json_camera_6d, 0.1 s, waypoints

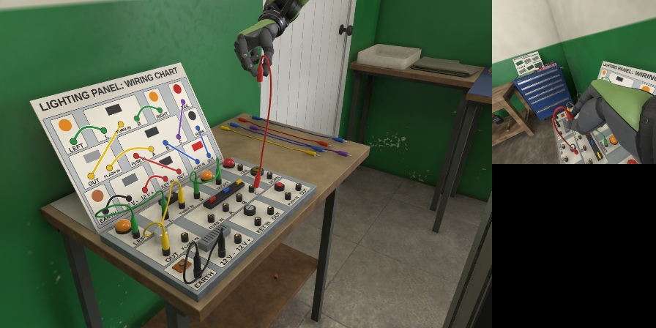R 30 -199 811, 19 92 -34, -96 9 -27, 0, tips 15 37 124, 16 59 126, 7 45 63, -10 43 55. Camera 1332, 1 -88 -47
{"arm": {"position": [0.030, -0.199, 0.811], "rotation": [0.217, -0.380, -0.899, -0.958, 0.092, -0.270], "gripper": 0.000, "thumb": [0.015, 0.037, 0.124], "index": [0.016, 0.059, 0.126], "middle": [0.007, 0.045, 0.063], "ring": [-0.010, 0.043, 0.055]}}

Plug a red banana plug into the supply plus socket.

{"arm": {"position": [0.037, -0.199, 0.815], "rotation": [0.179, -0.412, -0.894, -0.962, 0.118, -0.247], "gripper": 0.000, "thumb": [0.017, 0.051, 0.119], "index": [0.018, 0.045, 0.121], "middle": [0.007, 0.045, 0.063], "ring": [-0.010, 0.042, 0.056]}}
